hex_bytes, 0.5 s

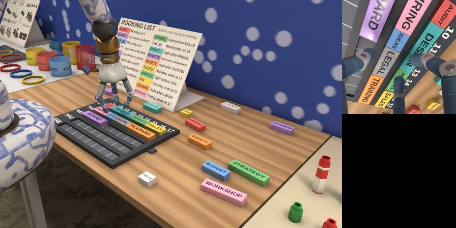R -172 439 968, 7 100 7, 70 -10 70, 48, tips 0 -44 147, 23 14 146, -23 13 147. Base. Camera 514, 0 44 90, 100 -1 0

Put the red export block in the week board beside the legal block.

426B8785E7CC7FE881A94800800800800800800800800800800800800
